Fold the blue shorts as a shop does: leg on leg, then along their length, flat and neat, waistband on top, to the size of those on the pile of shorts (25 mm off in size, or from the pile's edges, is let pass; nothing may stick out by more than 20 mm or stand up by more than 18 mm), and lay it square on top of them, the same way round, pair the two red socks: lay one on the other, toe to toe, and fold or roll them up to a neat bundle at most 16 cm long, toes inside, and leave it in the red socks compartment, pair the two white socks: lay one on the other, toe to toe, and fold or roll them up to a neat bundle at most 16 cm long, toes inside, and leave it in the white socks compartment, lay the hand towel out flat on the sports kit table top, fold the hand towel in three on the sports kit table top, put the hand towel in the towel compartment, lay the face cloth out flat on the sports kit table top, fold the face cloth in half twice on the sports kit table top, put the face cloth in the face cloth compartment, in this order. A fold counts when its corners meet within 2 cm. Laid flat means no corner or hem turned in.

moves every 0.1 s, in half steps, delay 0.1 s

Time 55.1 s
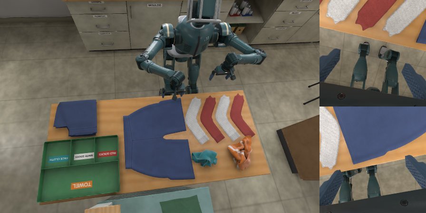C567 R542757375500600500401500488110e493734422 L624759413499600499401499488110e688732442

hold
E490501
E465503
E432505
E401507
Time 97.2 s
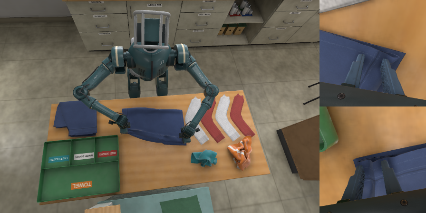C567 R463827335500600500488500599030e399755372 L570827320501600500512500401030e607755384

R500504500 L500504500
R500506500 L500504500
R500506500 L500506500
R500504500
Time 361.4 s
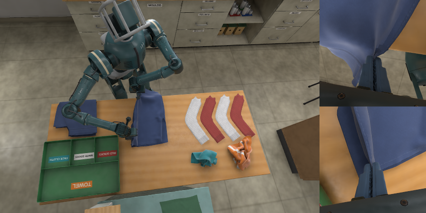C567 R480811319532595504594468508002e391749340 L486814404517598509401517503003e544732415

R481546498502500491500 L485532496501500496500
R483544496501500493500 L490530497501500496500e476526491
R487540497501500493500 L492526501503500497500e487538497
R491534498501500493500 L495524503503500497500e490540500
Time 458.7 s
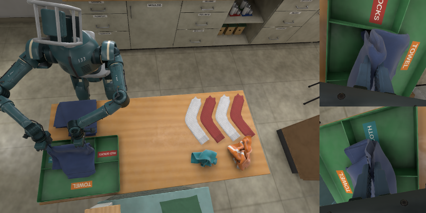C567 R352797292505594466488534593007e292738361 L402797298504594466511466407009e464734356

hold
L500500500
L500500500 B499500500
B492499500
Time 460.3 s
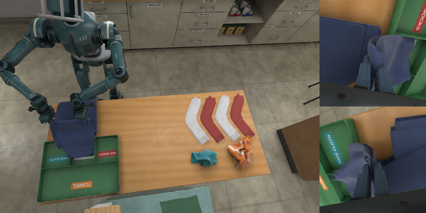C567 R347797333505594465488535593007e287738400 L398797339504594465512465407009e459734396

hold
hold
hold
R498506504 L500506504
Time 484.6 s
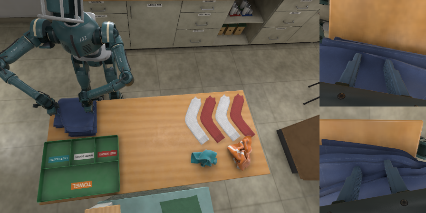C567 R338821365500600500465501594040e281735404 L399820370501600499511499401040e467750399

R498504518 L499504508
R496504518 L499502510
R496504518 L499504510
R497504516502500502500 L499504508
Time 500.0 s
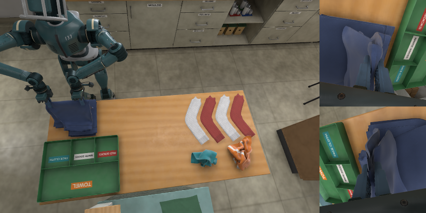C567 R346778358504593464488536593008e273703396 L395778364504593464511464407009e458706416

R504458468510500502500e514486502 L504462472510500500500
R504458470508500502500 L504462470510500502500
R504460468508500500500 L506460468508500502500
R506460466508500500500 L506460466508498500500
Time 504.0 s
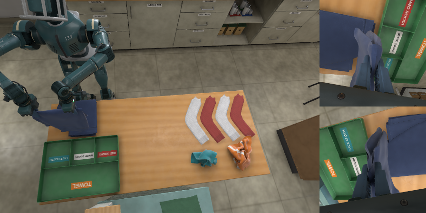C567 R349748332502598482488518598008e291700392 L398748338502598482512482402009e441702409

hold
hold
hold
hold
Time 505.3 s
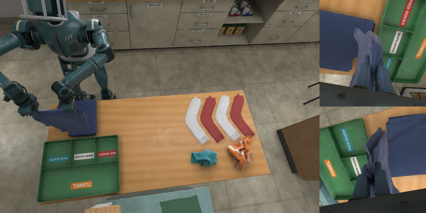C567 R349748332502598482488518598008e291700392 L398748338502598482512482402009e441702409

B528516490
B539522486
B547527483
R500500500 B551530481
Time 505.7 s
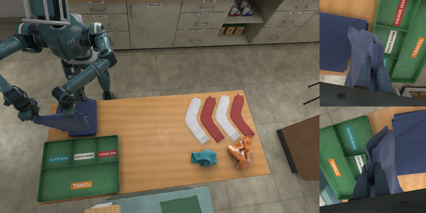C567 R352748323502598482490518598008e296700385 L401748328502598482509482402009e446702398

B552530480
B549528482
B541524485
B530518489
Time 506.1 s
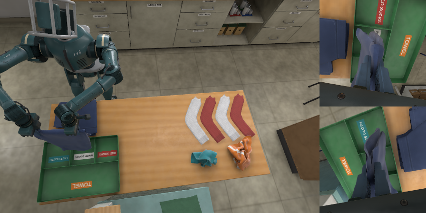C567 R358748306501598482495518598008e306700368 L407749308501598482505482402009e457702373

B517510493
hold
hold
hold
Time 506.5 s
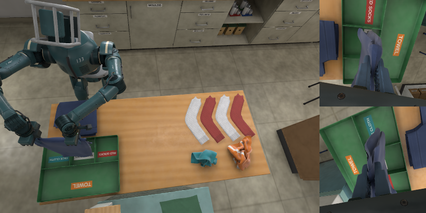C567 R360749295500598482498518598008e309700361 L410749296500598482502482402009e460702362

hold
hold
hold
hold
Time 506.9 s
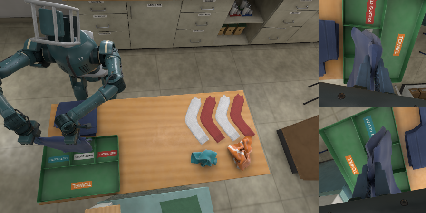C567 R360748296500598482498518598008e309700362 L410749297501598482502482402009e460702363

hold
hold
hold
hold
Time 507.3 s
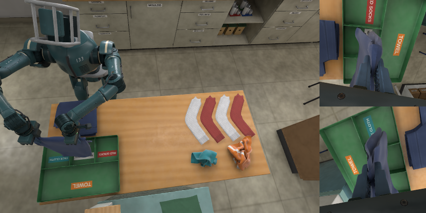C567 R360748296500598482498518598008e309700362 L410748297501598482502482402009e460702363

R493500489498498500500 L491500495496498500500
R483504476494496499500 L482500486494496499500
R475508466492494499500 L474500479492494499500
R472510461490492499500 L471500475490492499500
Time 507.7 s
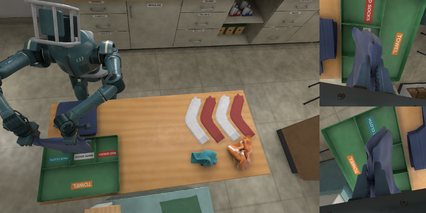C567 R359749293501598480497520598008e309701361 L408749295501598480503480402009e458702362

R477510456490492499500 L475500470488492499500
R483508455490492499500 L481500468488492499500
R492508457488492499500 L487500467490492499500
R498508458488494499500 L495500466490494499500
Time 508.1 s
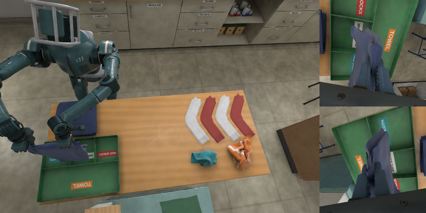C567 R354751285503596474491527596008e308704360 L403749289503596472509472404009e452702361

R502506456490496499500 L502498460490498499500
R505506449490498499500 L507500453488500499500
R505508447490500499500 L507504449490500499500
R505510445490500499500 L507508447490500499500
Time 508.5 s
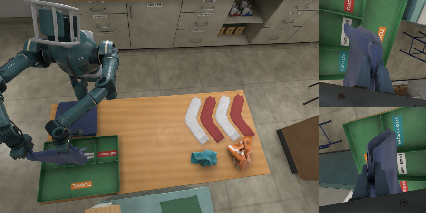C567 R354752275504594466488534593008e312707358 L403749281505594466511465407009e446705359

R505510445490500499500 L507510447490500499500
R507510447488500499500 L509512447490500499500
R507510451488500499500 L507512449488500499500
R506512457488500499500 L506514455488500497500
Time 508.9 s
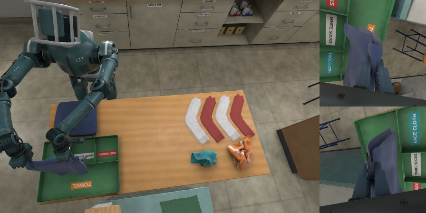C567 R355755263506591460489540591008e322713354 L404751270505591460511460409009e438710357

R505518467490500499500 L505520465488500497500
R503522474490500499500 L504524476490500499500
R502524482490500499500 L502524482490500499500
R503520488492500499500 L501518486
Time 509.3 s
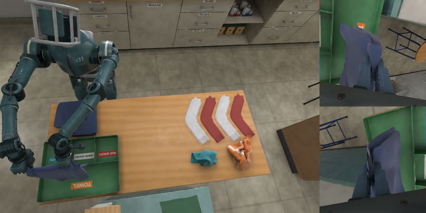C567 R356759256506588453489547588008e329718353 L405756262506588453510453413009e434715356

R501512494 L499510492496500500500
hold
hold
hold
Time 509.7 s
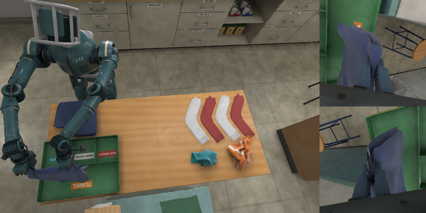C567 R356762254507587450489550586008e328720353 L405758260506586450510450414009e434717355

hold
R500498500
hold
hold
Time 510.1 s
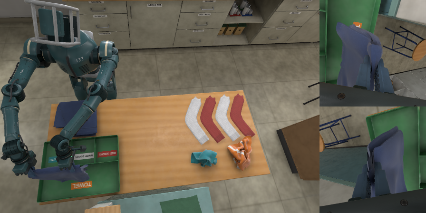C567 R356762254507587450489550586008e328720353 L405758260506586450510450414009e434717355

hold
hold
hold
hold
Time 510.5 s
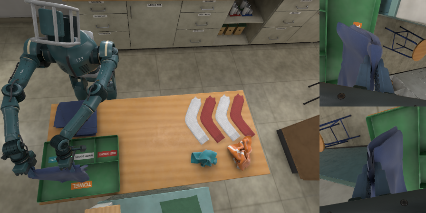C567 R356762254507587450489550586008e328720353 L405758260506586450510450414009e434717355

hold
hold
hold
hold
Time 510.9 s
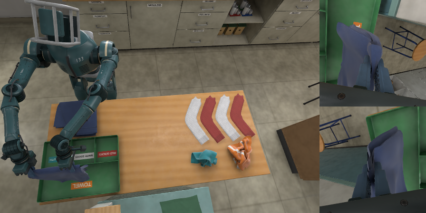C567 R356762254507587450489550586008e328720353 L405758260506586450510450414009e434717355

hold
hold
hold
hold
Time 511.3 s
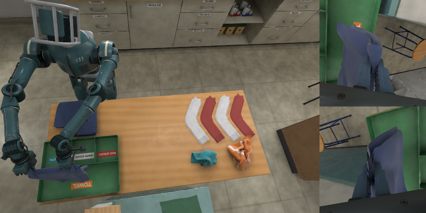C567 R356762254507587450489550586008e328720353 L405758260506586450510450414009e434717355

R498510500 L498508500
R496520500500502502500 L498520500500498500500
R496530502502502502500 L498530502502498500500
R498534504 L498536504504500500500
R497534506504500502500 L499534506
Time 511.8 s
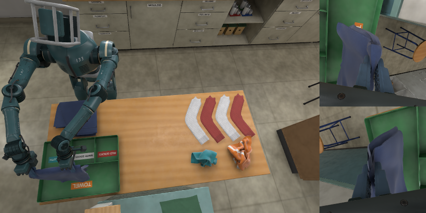C567 R356765254506587451489549586008e327721352 L405762260507587451511450414009e434719355

R495532507 L499530508502500502500
R497528512504500502500 L499526514504498502500
R496526521506500501500 L498526522506498501500
R495522527506500499500 L497524528506500501500
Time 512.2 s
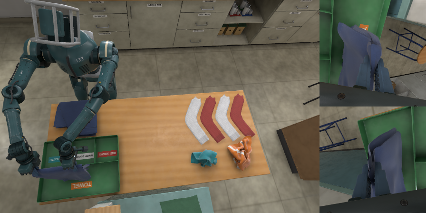C567 R355772256505588453489547588008e325724352 L405769262506588453511453413009e437721354

R495520533506500499500 L497520530506500501500
R495518535506500501500 L497518532506500499500
R497518532506500501500 L497518532506500499500
R497516530508500501500 L497518532506500501500
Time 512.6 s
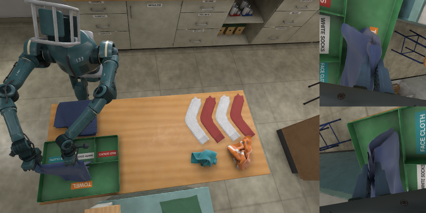C567 R354777262505590457489543590008e317722353 L404774268506590457511457411009e442720354

R497516530508500501500 L495518533508500501500
R495516529506500501500e482490504 L495518533508500501500
R493518529506500501500 L493520531506500501500
R495520529506500499500 L495520531506500501500
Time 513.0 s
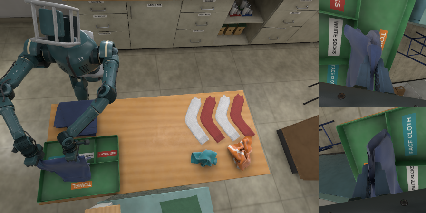C567 R354781269504592462489538592008e313721354 L403778275506592462511461408009e447719355

R497520526506500499500 L495522529e510494501
R496520524 L497524526504500500500
R499520526504500502500 L499524526504500500500
R499520526 L497522526504500502500
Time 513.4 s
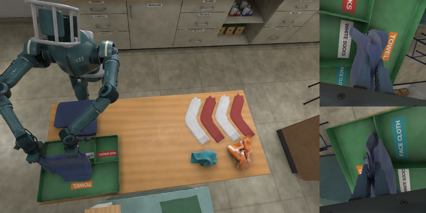C567 R353785274504594465489535593008e308720355 L402783281505593465511464407009e449718355

R497522526504500500500 L496522524
R495524527 L496522524502500500500
R497528526 L496524524502500500500
R496526522502500502500 L499524526
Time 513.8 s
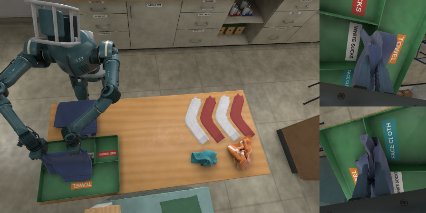C567 R352790280504594467489533594008e305721356 L401788286505594467511466407009e452718355

R498524522 L499524526502500502500
R496522524 L499522526
R495522527 L497522528500500500500
R494518525498500498500 L497520526498500498500
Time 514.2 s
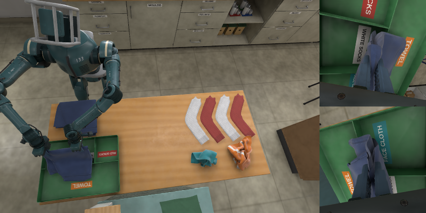C567 R352795285503595468488532594008e302721357 L401793292504594468512467406009e454719356

R498514522496500498500 L498516522496500498500
R498510518 L498510518
R499508514498500500500 L498508516498500500500
R499504508 L499504510
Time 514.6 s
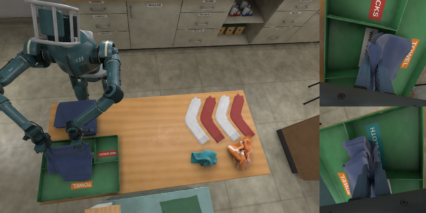C567 R351799290504594466489534593008e298721358 L400796297505594466511465407009e456719356

hold
hold
hold
hold
hold
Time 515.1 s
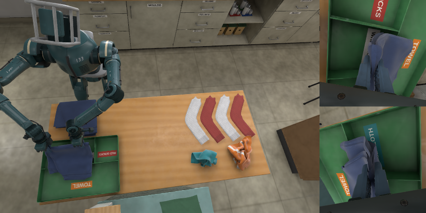C567 R351799291504594466489535593008e297721358 L400797298505594465511465407009e456718356

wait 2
B496499500
B485498500
B469497500
B455496500
B446495500
